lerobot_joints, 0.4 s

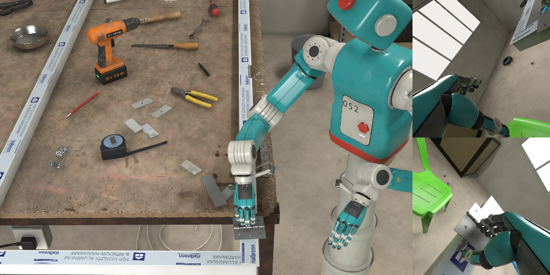R joints 34 24 -33 88 49 -69 -15, 382 -73 937, -6 4 -100, 71 70 -2, 34, tips 10 9 82, 14 53 83, 2 53 82, -8 53 80, -18 55 73. L joints -10 22 -20 134 -18 -67 43, 303 132 962, 34 0 -94, -92 -17 -34, 63, tips 10 8 81, 14 -69 82, 3 -70 83, -8 -70 80, -19 -69 68. Torso joints 463. Camera 1088 584 1970, -51 -59 -63, -73 68 -4
{"right_j1.pos": 34.3, "right_j2.pos": 24.3, "right_j3.pos": -33.2, "right_j4.pos": 88.1, "right_j5.pos": 49.2, "right_j6.pos": -68.6, "right_j7.pos": -14.6, "right_grip.pos": 54, "right_thumb_x.pos": 10.0, "right_thumb_y.pos": 8.9, "right_thumb_z.pos": 82.0, "right_index_x.pos": 14.0, "right_index_y.pos": 52.7, "right_index_z.pos": 82.9, "right_middle_x.pos": 2.4, "right_middle_y.pos": 53.0, "right_middle_z.pos": 82.3, "right_ring_x.pos": -8.3, "right_ring_y.pos": 53.3, "right_ring_z.pos": 80.3, "right_little_x.pos": -17.6, "right_little_y.pos": 54.8, "right_little_z.pos": 72.5, "left_j1.pos": -10.5, "left_j2.pos": 21.8, "left_j3.pos": -19.9, "left_j4.pos": 134.1, "left_j5.pos": -18.5, "left_j6.pos": -67.3, "left_j7.pos": 43.0, "left_grip.pos": 100, "left_thumb_x.pos": 10.0, "left_thumb_y.pos": 7.6, "left_thumb_z.pos": 81.3, "left_index_x.pos": 13.9, "left_index_y.pos": -69.4, "left_index_z.pos": 82.1, "left_middle_x.pos": 2.6, "left_middle_y.pos": -69.7, "left_middle_z.pos": 82.7, "left_ring_x.pos": -8.3, "left_ring_y.pos": -70.2, "left_ring_z.pos": 80.2, "left_little_x.pos": -18.6, "left_little_y.pos": -68.7, "left_little_z.pos": 67.6, "t1.pos": 463.2}

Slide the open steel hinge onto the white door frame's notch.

{"right_j1.pos": 35.2, "right_j2.pos": 27.0, "right_j3.pos": -31.6, "right_j4.pos": 95.6, "right_j5.pos": 50.6, "right_j6.pos": -74.4, "right_j7.pos": -10.3, "right_grip.pos": 54, "right_thumb_x.pos": 9.9, "right_thumb_y.pos": 9.1, "right_thumb_z.pos": 82.0, "right_index_x.pos": 14.3, "right_index_y.pos": 53.2, "right_index_z.pos": 83.1, "right_middle_x.pos": 2.3, "right_middle_y.pos": 53.4, "right_middle_z.pos": 82.3, "right_ring_x.pos": -8.2, "right_ring_y.pos": 52.8, "right_ring_z.pos": 80.1, "right_little_x.pos": -18.1, "right_little_y.pos": 54.3, "right_little_z.pos": 72.5, "left_j1.pos": -10.5, "left_j2.pos": 21.8, "left_j3.pos": -19.9, "left_j4.pos": 134.1, "left_j5.pos": -18.5, "left_j6.pos": -67.3, "left_j7.pos": 43.0, "left_grip.pos": 100, "left_thumb_x.pos": 10.0, "left_thumb_y.pos": 7.6, "left_thumb_z.pos": 81.3, "left_index_x.pos": 13.9, "left_index_y.pos": -69.4, "left_index_z.pos": 82.1, "left_middle_x.pos": 2.6, "left_middle_y.pos": -69.7, "left_middle_z.pos": 82.7, "left_ring_x.pos": -8.3, "left_ring_y.pos": -70.2, "left_ring_z.pos": 80.2, "left_little_x.pos": -18.6, "left_little_y.pos": -68.7, "left_little_z.pos": 67.6, "t1.pos": 463.2}
